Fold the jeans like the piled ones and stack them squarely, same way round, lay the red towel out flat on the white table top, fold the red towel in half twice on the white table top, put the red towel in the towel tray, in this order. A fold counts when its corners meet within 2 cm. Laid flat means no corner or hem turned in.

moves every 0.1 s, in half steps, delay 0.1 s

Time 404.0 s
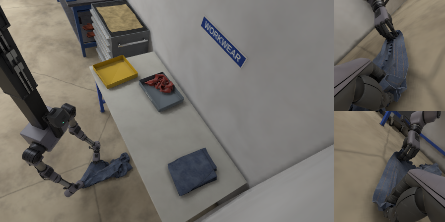C555 R363999400503600508544491589000t512542623i521551626m505558624r489552623l471550609e312984397 L390999468500600492499508600000t513450622i522436625m505434626r488443621l470442609e346983506

R525440494509510495500r500497499 L522440501489494499500
R527440493510512492500 L523438501487494498500
R529438492510512492500 L528436501487494498500
R531436492512512492500 L527438499487494498500
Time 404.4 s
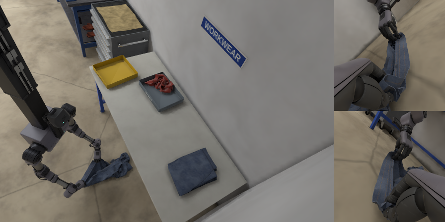C555 R368999399508599514550484585000t512542623i521551626m505557624r489552623l471550609e303983398 L394999468502599484496516599000t513450622i522436625m505434626r488442622l470442609e339983511

R531436492512512492500 L528438497487494498500
R529438492510510492500 L528438497487494498500
R529440492510510492500 L525440498487494500500
R530440494513512494500 L523438501487494500500
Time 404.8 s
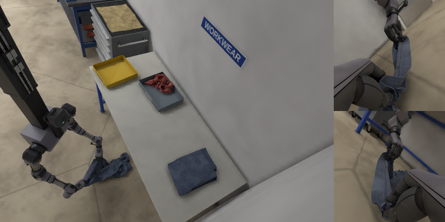C555 R375999398515597520555475580000t512542623i521551626m505557624r489552623l471550609e298982396 L400999467504597476492525597000t512450622i522436625m505434626r488442622l470442609e336982517

R530438494513512494500 L525436500487494498500
R532438494510512492500 L525438498487494498500
R527442493510510492500 L523442499487494498500
R518464496 L515462499
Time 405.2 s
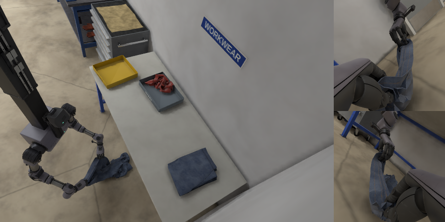C555 R381999396521594526560467573000t512542623i521551626m505557624r489551623l471550609e294981394 L405999466505594467488533594000t512450622i522436625m505435626r488443622l470442609e334980523

hold
L500498500
R500500500
L501498502
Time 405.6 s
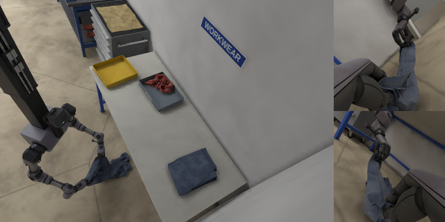C555 R384999396523593528561463570000t512542623i521550626m505557624r489551623l471550609e293981392 L407999466506593464487536592000t512450622i522436625m505435626r488443621l470442609e334980525

hold
R498500501
R498500501500502500500
hold
hold
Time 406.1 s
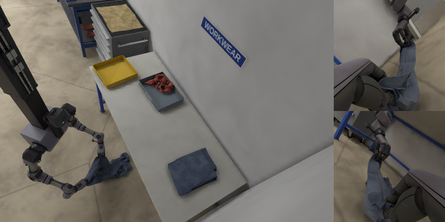C555 R383999396523593528561463570000t512542623i521550626m505557624r489551623l471550609e292981392 L407999466506593464487536592000t512450622i522436625m505435626r488443621l470442609e334980525

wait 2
R500498500
R500494500 L500496500
R500488500e499488498 L500488500e501488502
R499482498e499478498 L500480500e501478502
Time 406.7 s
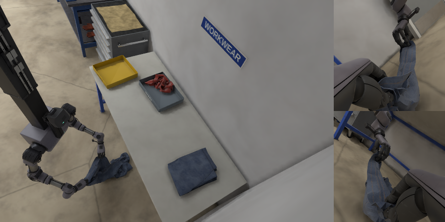C555 R383999396523593528562463570000t512542623i521550626m505557624r489551623l471550609e292981393 L407999466506593464487536592000t512450622i522436625m505435626r488443621l470442609e334980525

R500474500499500498500e499470498 L500472500e501470502
R500468500e500466500 L500468500e501466502
R500460500e500460500 L500460500e501460502
R500454500e499458498 L501454502e499456503
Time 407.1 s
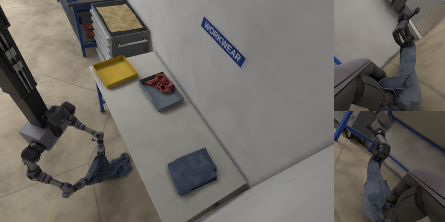C555 R383999396524593528561463570000t512542623i521550626m505557624r489551623l471550609e292975393 L407999466506593464487536592000t512450622i522436625m505435626r488443621l470442609e334974525

R500448500e496456499 L501448502e497456505
R500446500e496454499 L500446500e497454505
R500452500e497456499 L500450500e499456503
R499456498e499458498 L500456500e499458503
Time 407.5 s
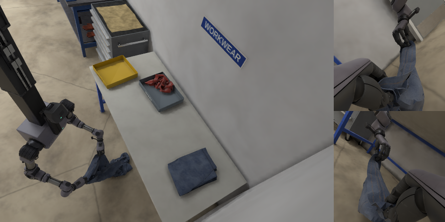C555 R383999396524593528561463570000t512542623i521550626m505557624r489551623l471550609e291966393 L407999466506593464487536592000t512450622i522436625m505435626r488443621l470442609e334965525

R499458498e499458498 L500458500e501458502
R500456500e500456500 L500456500e501456502
R500456500e500456500 L500454500e501456502
R500454500e500456500 L501454502e499456503
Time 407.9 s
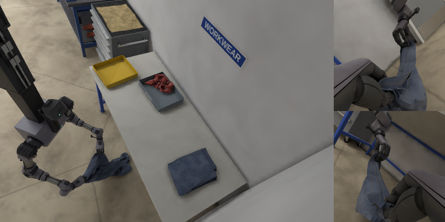C555 R383999396524593528561463570000t512542623i521550626m505557624r489551623l471550609e291957392 L407999466506593464487536592000t512450622i522436625m505435626r488443621l470442609e333956525

R500458500e500458500 L501458502e501456502
R500456500e500456500 L500456500e501456502
R500458500e500456500 L500456500e501456502
R500454500e500456500 L500454500e499456503
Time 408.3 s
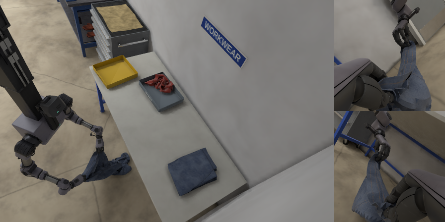C555 R383999396524593528561463570000t512542623i521550626m505557624r489551623l471550609e291948393 L407999466506593464487536592000t512450622i522436625m505435626r488443621l470442609e333947526

R500458500e500458500 L500456500e501456502
R500454500e499456498 L500452500e499456503
R499456498e499456498 L500454500e501456502
R499456498e499456498 L500458500e501456502
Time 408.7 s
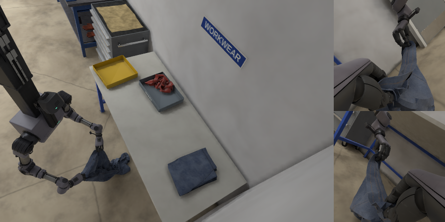C555 R383999396524593528561463570000t512542623i521550626m505557624r489551623l471550609e291939393 L407999466506593464487536592000t512450622i522436625m505435626r488443621l470442609e333938526

R499454498e500456500 L500454500e501456502
R500454500e500456500 L500454500e501456502
R500458500e500458500 L501458502e501456502
R500458500e500458500 L501456502e501456502
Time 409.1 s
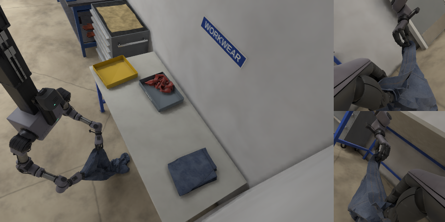C555 R383997396524593528561463570000t512542623i521550626m505557624r489551623l471550609e291929392 L407997466506593464487536592000t512450622i522436625m505435626r488443621l470442609e333929526

R502458499e500458500 L500456500e501458502
R502456499e500458500 L500456500e501458502
R499454498e499456498 L500456500e501456502
R499454498e499454498 L500454500e501454502
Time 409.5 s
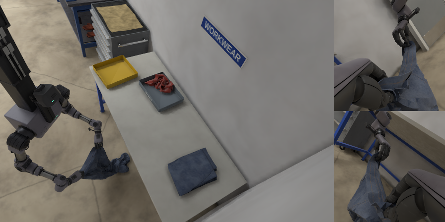C555 R383988396524593528561463570000t512542623i521550626m505557624r489551623l471550609e292921393 L407988466506593464487536592000t512450622i522436625m505435626r488443621l470442609e333920526

R500456500e500456500 L500456500e501456502
R500456500e500458500 L500454500e501456502
R500456500e500456500 L500456500e501456502
R499454498e499456498 L500454500e501456502
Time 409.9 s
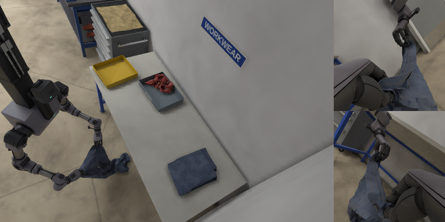C555 R383979396524593528561463570000t512542623i521550626m505557624r489551623l471550609e291911393 L407978466506593464487536592000t512450622i522436625m505435626r488443621l470442609e333910526

R499456498e500456500 L500456500e501456502
R499456498e500456500 L500454500e501456502
R500454500e500454500 L500452500e501454502
R500454500e500456500 L500454500e501456502
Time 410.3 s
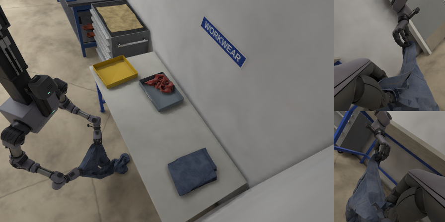C555 R383970396524593528561463570000t512542623i521550626m505557624r489551623l471550609e291902392 L407969466506593464487536592000t512450622i522436625m505435626r488443621l470442609e333901525

R500460500e502458499 L500462500e503458501
R500470500e504460501 L502470499e506460498
R502476499e504468501 L502476499e504468501
R502482499 L501482502
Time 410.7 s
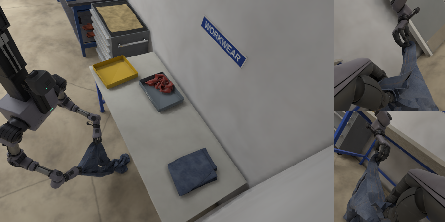C555 R383962396524593528561463570000t512542623i521550626m505557624r489551623l471550609e292893393 L407962466506593464487536592000t512450622i522436625m505435626r488443621l470442609e334892525

L499490503
hold
L500496500
hold
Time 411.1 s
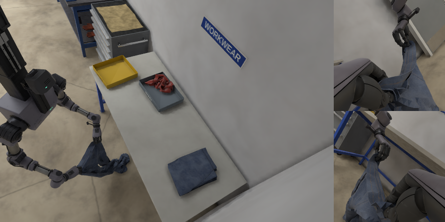C555 R383961396524593528561463570000t512542623i521550626m505557624r489551623l471550609e292891393 L407961466506593464487536592000t512450622i522436625m505435626r488443621l470442609e334890525

hold
R499498498
R499496498e502494499 L500496500e503494501
R499490498 L500492500
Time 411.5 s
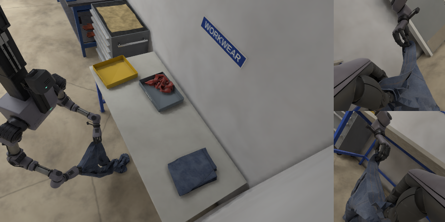C555 R383961396524593528561463570000t512542623i521550626m505557624r489551623l471550609e292891393 L407961466506593464487536592000t512450622i522436625m505435626r488443621l470442609e334890525

R502484499e500482500 L500484500e501482502
R500476500e500474500 L500476500e501474502
R500468500e502466499 L500466500e501466502
R499462498e500462500 L502460499e501462502
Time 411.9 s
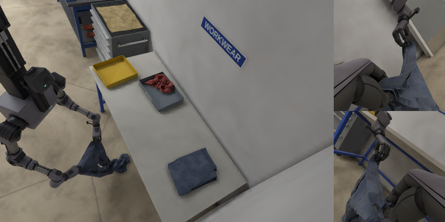C555 R383957396524593528561463570000t512542623i521550626m505557624r489551623l471550609e292888393 L407957466506593464487536592000t512450622i522436625m505435626r488443621l470442609e334887525

R499452498e497456499 L500452500e499456503
R500448500e496456499 L501448502e497454505
R500444500e494456500 L501444502e496454506
R500450500e497456499 L500450500e497456503
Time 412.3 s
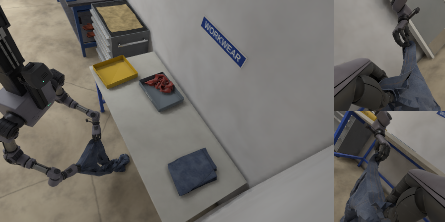C555 R383946396524593528561463570000t512542623i521550626m505557624r489551623l471550609e292877393 L407945466506593464487536592000t512450622i522436625m505435626r488443621l470442609e334876526

R499454498e497456499 L500454500e499456503
R499456498e500456500 L500454500e501456502
R500454500e500456500 L500454500e501456502
R500454500e500456500 L500454500e501456502
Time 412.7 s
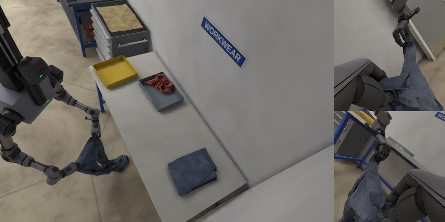C555 R383938396524593528561463570000t512542623i521550626m505557624r489551623l471550609e291870392 L407937466506593464487536592000t512450622i522436625m505435626r488443621l470442609e333869526

R500456500e500456500 L500456500e501456502
R499456498e500456500 L500454500e501456502
R502458499e500458500 L500456500e501456502
R501454497e499458498 L500454500e501458502
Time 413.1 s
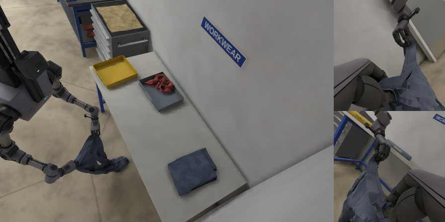C555 R383928396524593528561463570000t512542623i521550626m505557624r489551623l471550609e291861393 L407928466506593464487536592000t512450622i522436625m505435626r488443621l470442609e333860525

R500456500e499458498 L502456499e501458502
R499458498e500458500 L502458499e501458502
R500454500e498456501 L501454502e501456502
R500454500e500456500 L501454502e499456504
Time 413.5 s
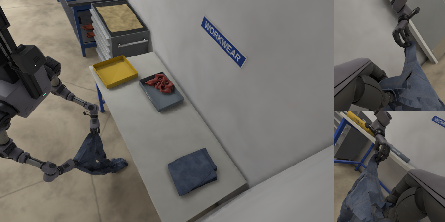C555 R383920396524593528561463570000t512542623i521550626m505557624r489550622l471550609e291852393 L407919466506593464487536592000t512450622i522436625m505435626r488443621l470442609e333851525

R500456500e500456500 L500456500e501456502
R499456498e500458500 L500456500e501456502
R501456497e499458498 L500456500e501458502
R499454498e497458499 L500454500e499456503
